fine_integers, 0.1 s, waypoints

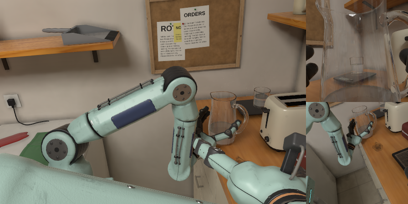R 515 -91 339, 13 92 -37, 91 -26 -33, 152, tips 0 -92 177, 15 90 178, -15 90 178. L 629 463 114, 70 59 40, 64 -77 0, 130, tips 0 77 176, 15 -75 178, -15 -75 178. Camera 356 -439 642, -1 90 -43, 100 -3 -8
51491,-9088,33940,-17728,-10461,-8683,15230,0,-9176,17672,1517,9013,17823,-1517,9013,17823,62913,46251,11441,-13783,-5009,-21054,12985,0,7700,17638,1517,-7542,17787,-1517,-7527,17782

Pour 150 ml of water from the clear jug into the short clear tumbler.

51442,-9101,33982,-17724,-10463,-8689,15230,0,-9174,17672,1517,9011,17824,-1517,9011,17824,57771,41398,14441,-14338,-5705,-19990,13274,0,7756,17633,1517,-7712,17776,-1517,-7697,17770
